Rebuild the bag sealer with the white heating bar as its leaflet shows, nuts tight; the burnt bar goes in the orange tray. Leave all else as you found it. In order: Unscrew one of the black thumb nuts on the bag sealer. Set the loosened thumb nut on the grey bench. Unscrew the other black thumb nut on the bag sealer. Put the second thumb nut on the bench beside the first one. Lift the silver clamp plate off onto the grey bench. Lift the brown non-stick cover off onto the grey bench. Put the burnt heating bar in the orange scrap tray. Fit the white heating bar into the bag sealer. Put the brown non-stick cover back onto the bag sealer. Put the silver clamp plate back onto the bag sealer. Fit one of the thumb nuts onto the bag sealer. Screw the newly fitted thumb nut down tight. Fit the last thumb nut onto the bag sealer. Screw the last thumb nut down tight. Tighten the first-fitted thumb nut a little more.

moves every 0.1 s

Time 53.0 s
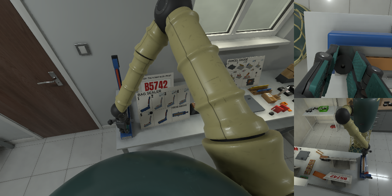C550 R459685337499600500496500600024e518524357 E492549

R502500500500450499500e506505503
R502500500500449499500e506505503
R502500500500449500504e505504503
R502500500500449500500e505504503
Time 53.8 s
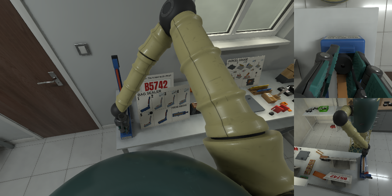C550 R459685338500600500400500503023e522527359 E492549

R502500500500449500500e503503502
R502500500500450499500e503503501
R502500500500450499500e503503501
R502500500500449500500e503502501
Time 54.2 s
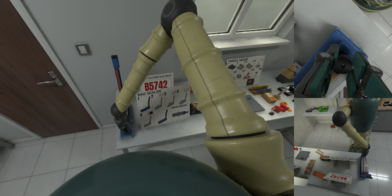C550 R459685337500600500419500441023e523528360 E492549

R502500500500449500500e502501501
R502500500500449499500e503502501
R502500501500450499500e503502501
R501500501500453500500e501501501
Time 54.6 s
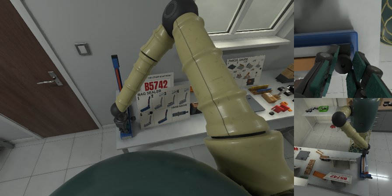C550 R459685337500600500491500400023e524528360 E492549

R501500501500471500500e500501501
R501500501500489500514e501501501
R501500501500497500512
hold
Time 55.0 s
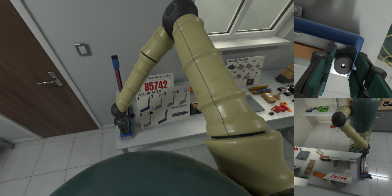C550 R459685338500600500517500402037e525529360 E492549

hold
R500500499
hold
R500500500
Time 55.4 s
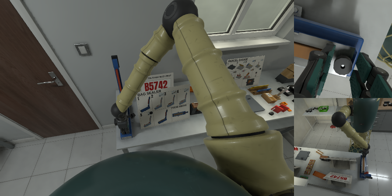C550 R459685338500600500518500402035e524529360 E492549

hold
hold
R500500500500521500500
R500500500500542500500e498499499
R500500499500550499500e499500499
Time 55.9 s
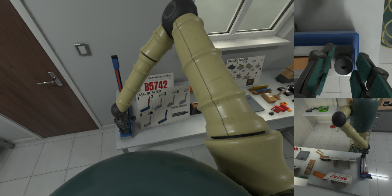C550 R459685338500600500478500403035e524529360 E492549

R500500499500550500500e498499499
R500500500500550500500e498498499
R500499500500550500500e498498499
R500500500500549500500e498498498
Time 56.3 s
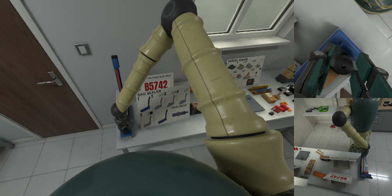C550 R459685338500600500422500437035e523528360 E492549

R500500500500550500500e497498498
R500500499500550500500e496498498
R499499500500550500500e496497498
R499499500500549500500e496497498
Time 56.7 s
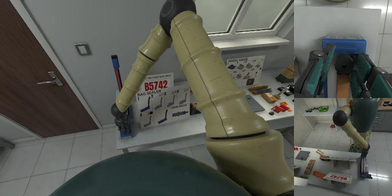C550 R459685338500600500400500507035e522527359 E492549

R500499500500549500500e496497498
R500500499500550500500e495497497
R500500500500550500500e494497497
R500500500500549500500e495496497
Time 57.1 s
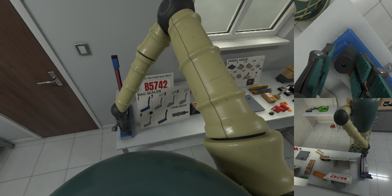C550 R459685338500600500432500573035e520525358 E492549

R500500500500550500500e494496497
R501500499500550500500e494496496
R500499500500550500500
R500500500499550500500
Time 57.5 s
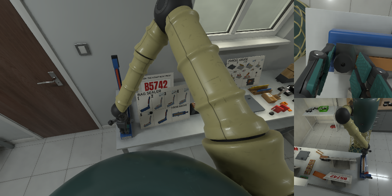C550 R459685338499600500510500599035e517523356 E492549

R500500500500550500500e492495495
R500500500500550500500e491495495
R500500500500551500500e489494494
R500500500500552500500e488493493
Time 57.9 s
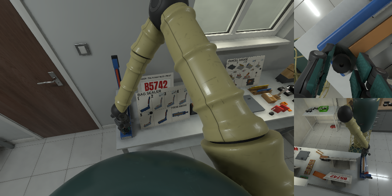C550 R459685338499600500576500564035e513521354 E492549

R499500499500553500500
R500499499500552500500
R500500499499552500500e484492489
R500500500499553500500e483492488
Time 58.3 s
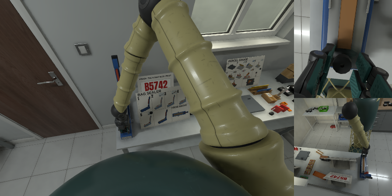C549 R459685338500600500600500490035e506517349 E492549

R500500501500554500500e478490485
R500499500500554500500e474489481
R500499499500552500500e473489479
R500500499500534499500
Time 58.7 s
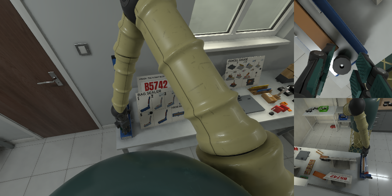C550 R459685338500600500569500428035e495513341 E492549

R500500500500512500500
R501500501500502500500
R501500500500500500484
hold
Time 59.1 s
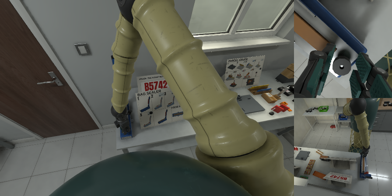C550 R459685338500600500561500420029e493512340 E492549

hold
hold
R501500500
hold
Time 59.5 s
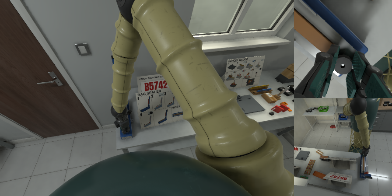C550 R459685338500600500561500421023e493512339 E492549

R501500500500500500495
hold
hold
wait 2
R501500500500477499500
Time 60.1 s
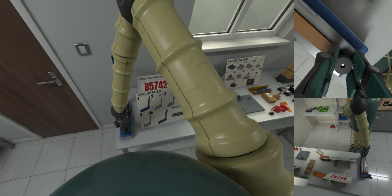C550 R459685338500600500561500420023e493512340 E492549

R501500500500453499500e527510521
R502500500500445500500e533513524
R502500500499446500500e532513523
R502500500499447500500e527512519
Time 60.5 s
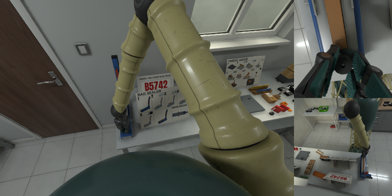C550 R459685337500600500599500483023e504516348 E492549

R502500500500447500500e523511515
R502500500500447500500e520510512
R502500500500448500500e517509510
R502500500500448500500e514508509
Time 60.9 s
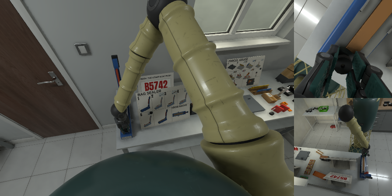C550 R459685338499600500581500558023e512520353 E492549

R502500500500447500500e513507508
R502500500500448500500e511507507
R502500500500450500500e509506506
R502500500500450499500e508506505
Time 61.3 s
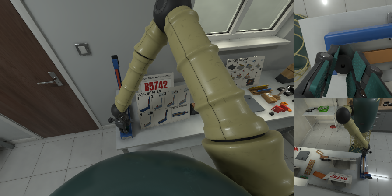C550 R459685338499600500517500599023e517524356 E492549

R502500500500450499500e507506504
R502500500500450500500e507505503
R502501500500450500500e506504503
R502501500500450500500e505504503
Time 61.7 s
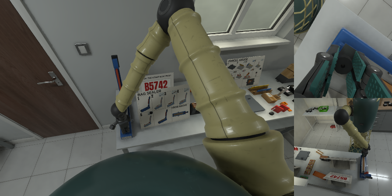C550 R459685338499600499444500583023e520525358 E492549

R502501500500450500500e505504503
R502501500500451500500e504504503
R502501500501450500500e504504503
R502501500501450500500e504504503
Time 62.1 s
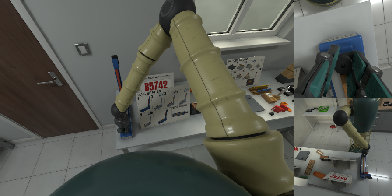C550 R459685338500600500403500523023e522527359 E492549

R502501500500450500500e503504502
R502501500500450500500e503503502
R502501500500450499500e503503502
R502501500500449499500e503503501
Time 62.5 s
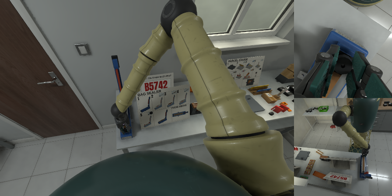C550 R459685338500600500413500450023e523528360 E492549

R502501500500448500500e502502501
R502501500500449500500e501502501
R502501500500450499500e502502501
R502500500500450499500e502502501
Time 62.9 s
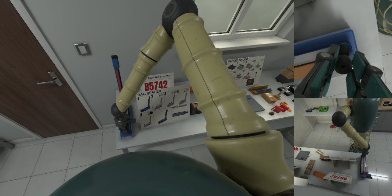C550 R459685338500600500473500404023e524528360 E492549

R502500500500453500500e501501501
R502500500500471500500e500500501
R502500500500490499515
R502500500500498499513
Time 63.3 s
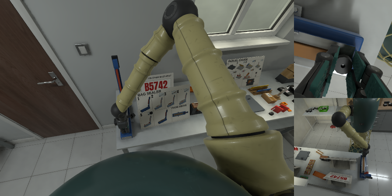C550 R459685338500600500517500401025e525529360 E492549

R501500500
hold
hold
hold
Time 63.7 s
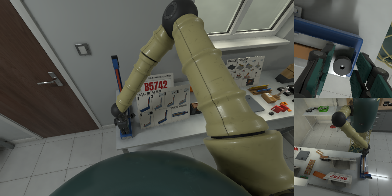C550 R459685338500600500517500402036e524529360 E492549

hold
R500500500500522500500e500500499
R500500500500544500500e500500499
R500500500500551500500e499499499
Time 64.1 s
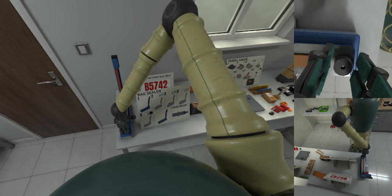C550 R459685338501600500495500400036e524529360 E492549

R500500500500550500500e498499499
R500501500500551500500e497499499
R500500500500552500500e497498499
R500499500500552500500e497498499
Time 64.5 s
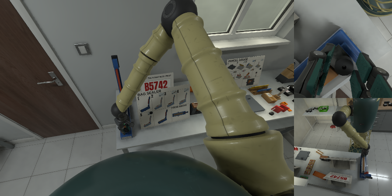C550 R459685338500600499420500440036e523528360 E492549

R500500500500552500500e497498498
R500500500500551499500e496498498
R500500499500550499500e496498498
R499499500501550500500e496497498
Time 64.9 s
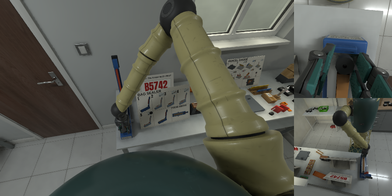C550 R459685338501600499401501513036e522527359 E492549

R499500500500551500500
R499500500500551500500e495496497
R500500500500551500500e494496496
R500500500500550500500e494495496
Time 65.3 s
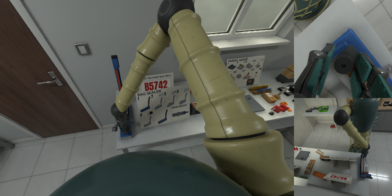C550 R459685338500600499438500578036e520525358 E492549

R500500500500550500500e494495496
R500500500500550500500e493495496
R500499499500550500500e492495496
R500499499500549500500e492494495
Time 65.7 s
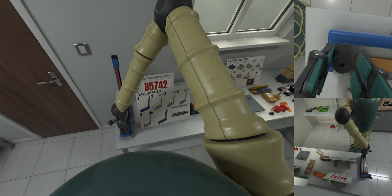C550 R459685338499600500508500600036e517523356 E492549

R500500500500550500500e491494494
R500500500500551499500e490494494
R500500500500552499500e488493493
R500500500500552500500e486492491
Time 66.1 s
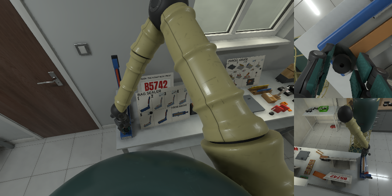C550 R459685338500600500568500573036e512521353 E492549

R500499500500552500500e485491490
R500500499500552500500e483490489
R500500500500553500500e480490487
R500500500500554500500e477489483
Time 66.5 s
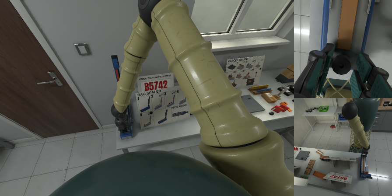C550 R459685338500600500600500493036e504517348 E492549

R500500500500554500500e474488481
R500500499500554500500e471489479
R500499500500546500500e475491481
R499500500500525500500e487496489
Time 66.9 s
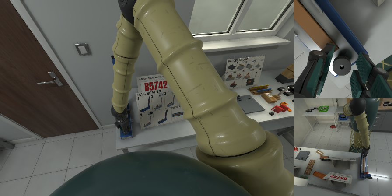C549 R459685338500600500566500425036e493512340 E492549

R500500500e496499497
Re500499500
R501499500500500500484
hold
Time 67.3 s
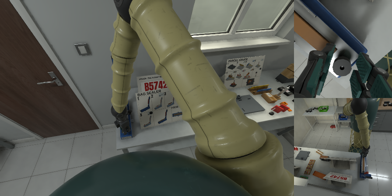C550 R459685338500600500561500421036e492512338 E492549

hold
hold
hold
R500500499500500500492
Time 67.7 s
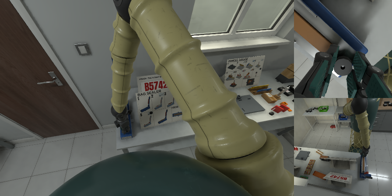C550 R459685338500600500561500421025e491511338 E492549

hold
hold
R500501499500477500500e516506513
R500501499500454500500
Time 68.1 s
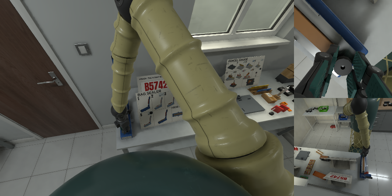C549 R459685338500600501571500429025e494512340 E492549

R501501499499445500500
R501501499499445500500e532514524
R502501499500446500500e528514521
R502501498500446500500e524513517
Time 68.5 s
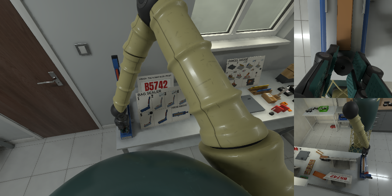C550 R459685338499600501600501503025e506517349 E492549

R502501499499447500500e521512514
R502501499499447499500e517511511
R503501499500447499500e515510510
R503501499500447500500e513508508
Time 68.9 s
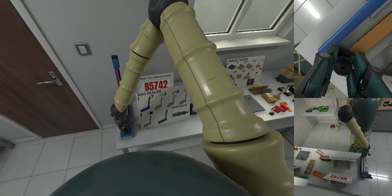C550 R458685338499600500575501566025e513521354 E492549

R503501499500447500500e511507507
R503501499500447499500e510507506
R504501500500448499500e509507506
R504501500500449499500e508506505
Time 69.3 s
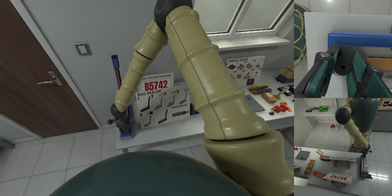C550 R459685337499600500497500600023e517523356 E492549

R502501500500448500500e507506505
R502501500500449500500e507506504
R502501500500450499500e506505504
R502501500500450499505e505505503
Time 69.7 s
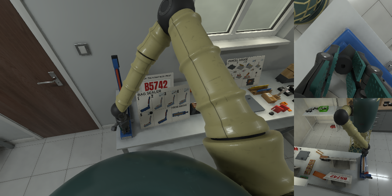C550 R459685337499600499429500571023e520526358 E492549

R502501500500449500500e504504503
R502501500500449500500e504504503
R502501500500449499500e503504502
R502501500500449500500e503504502
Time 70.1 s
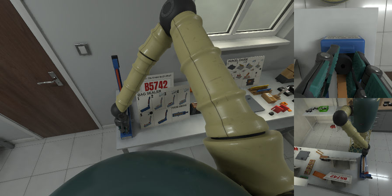C550 R459685338500600499400500503023e522527359 E492549

R502501500500449500500e503503502
R502501500501450500500e502503502
R502501500501450500500e503503502
R501501500500450499500e502503501
